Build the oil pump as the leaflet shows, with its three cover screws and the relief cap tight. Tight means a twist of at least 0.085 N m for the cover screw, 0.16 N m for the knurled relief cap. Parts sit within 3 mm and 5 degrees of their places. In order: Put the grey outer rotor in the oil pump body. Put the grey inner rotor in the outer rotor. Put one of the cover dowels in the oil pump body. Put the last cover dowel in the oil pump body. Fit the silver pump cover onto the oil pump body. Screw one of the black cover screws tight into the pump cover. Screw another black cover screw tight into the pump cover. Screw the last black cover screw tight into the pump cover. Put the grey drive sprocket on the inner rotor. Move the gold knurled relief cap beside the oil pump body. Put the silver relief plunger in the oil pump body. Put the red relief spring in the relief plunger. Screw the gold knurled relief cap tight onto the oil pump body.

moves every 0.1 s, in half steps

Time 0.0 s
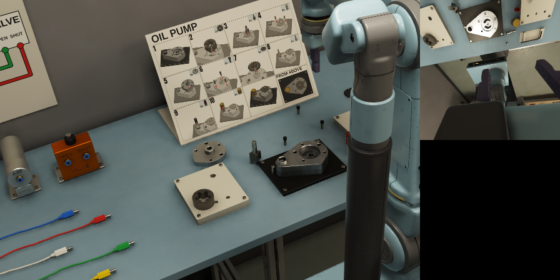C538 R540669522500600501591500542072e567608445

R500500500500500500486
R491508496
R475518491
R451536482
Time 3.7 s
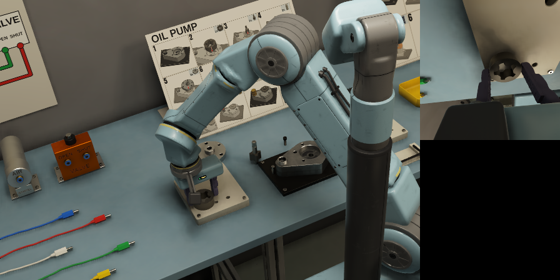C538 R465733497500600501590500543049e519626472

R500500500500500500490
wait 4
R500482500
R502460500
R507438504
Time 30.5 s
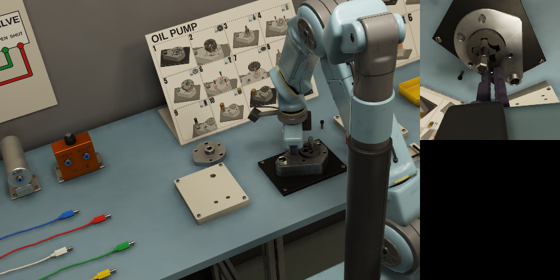C538 R526731532500600501492501400006e540620478

hold
hold
hold
hold
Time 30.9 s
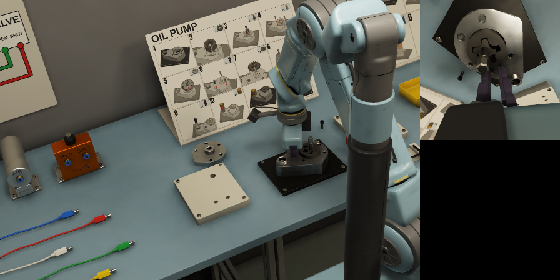C538 R526731532501600501492501400014e540620478

R500486500
R500470500
R500446500
R504430499500498500503
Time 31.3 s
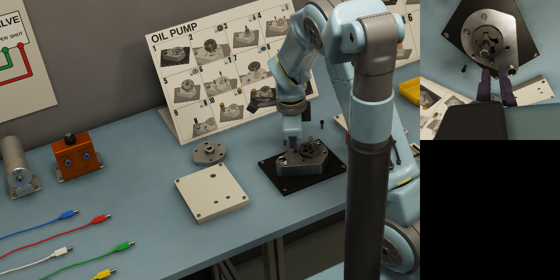C538 R526722532501600501492501400014e542617474

R522434490500488500500
R547448481500476500500
R573472470498462500500
R589492461498452500500
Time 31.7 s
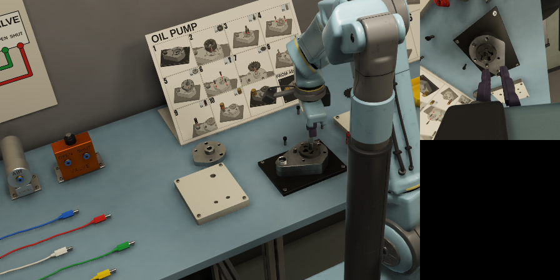C538 R536713528500600501510501400017e553612465

R600500457500446500500
R603504455500444500500
R592518459500450500500
R574534468500460500500
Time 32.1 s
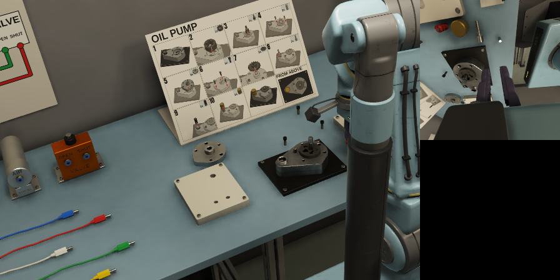C538 R559716517499600501551501414017e563609457

R547550481500476500500
R518560493
R502564500
R500560500
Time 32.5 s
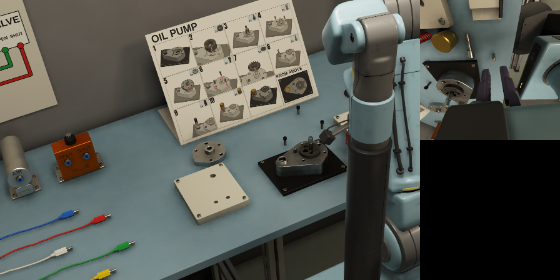C538 R563729515499600501557501418017e561611466

R500546500
R500532498500500498500
R500514498
hold
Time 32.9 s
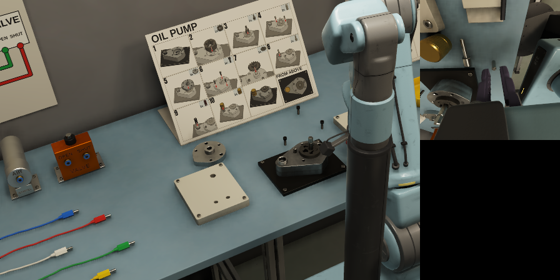C538 R563735515500600501557501418017e558614473

hold
hold
hold
R500510500
R500518500500500502500
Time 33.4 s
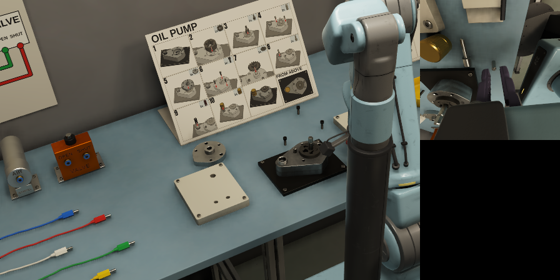C538 R563735515500600501557501418017e558614474

R502518498
R503514496
R500508498
hold
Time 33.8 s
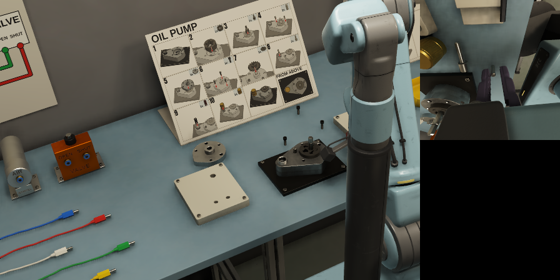C538 R564738515499600501557501418017e558615477

hold
R500500500500498500483
hold
hold
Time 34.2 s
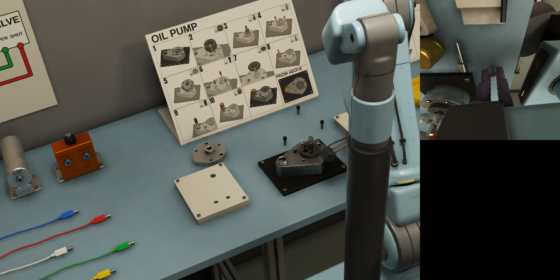C538 R564738515499600501558501419008e558615477

hold
hold
hold
hold
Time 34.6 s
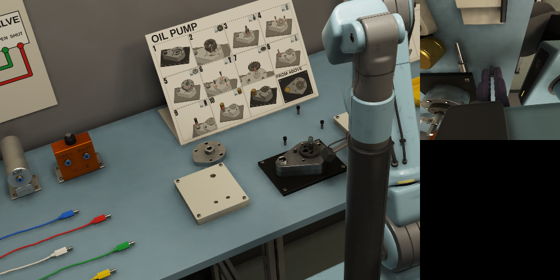C538 R564738515499600501558501419006e558615477

hold
R500480500
R500456500
R500434500
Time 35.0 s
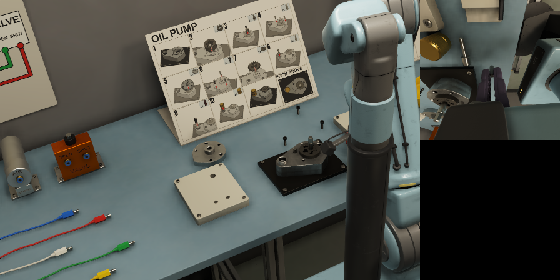C538 R564732515499600501558501419006e559613472

R495422507
R475436526498496500500
R452460547498490500500
R429482569500484500500
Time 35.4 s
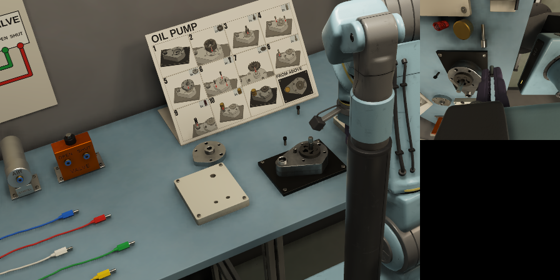C538 R558720520500600500561500421006e560611463

R417498577500482500500
R423518570500484500500
R440530555502486500500
R467532530502492500500
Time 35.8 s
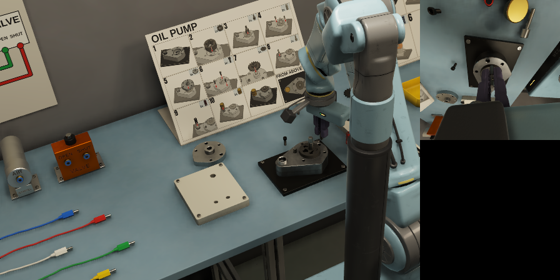C538 R542723536500600501571500429006e551616476

R489532512
R500518502
hold
hold
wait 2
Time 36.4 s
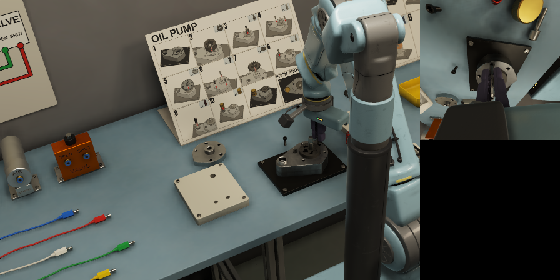C538 R541727537500600501571500429006e549618480

R500504498
R500508498
R500512500
R500514500
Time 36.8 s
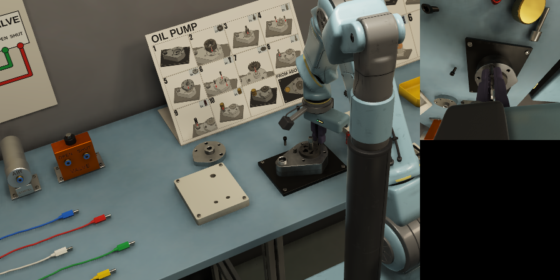C538 R541728537500600501571500429006e548618481

R500514498
R500514500
R500508500
hold
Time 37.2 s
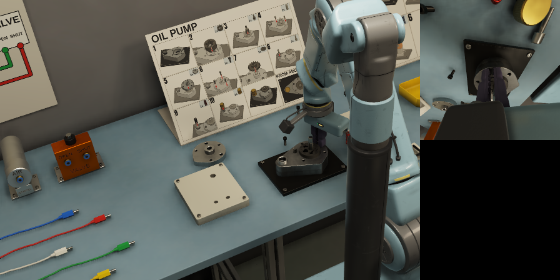C538 R541731537500600501571500429006e548619482

hold
R500502500500500500510
R500502500500500500507
hold
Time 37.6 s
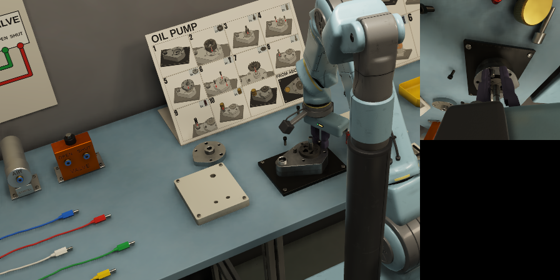C538 R541731537500600501571501429014e547619482

hold
hold
hold
R500486500
R498468500
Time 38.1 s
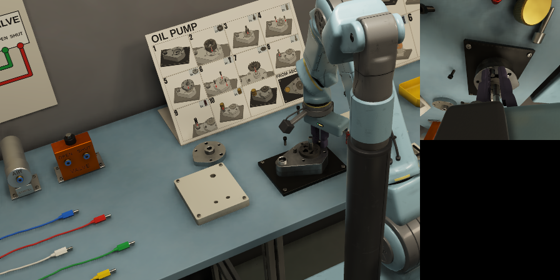C538 R541731537500600501571500429014e548619482

R498442500
R493428503500500500520
R475432505
R447450510
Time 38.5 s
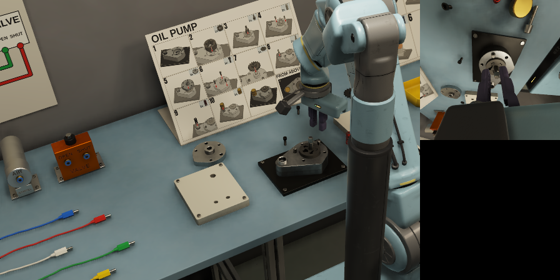C538 R539716537500600501571501429020e551615474

R418472514
R399490517
R386500520
R384502522
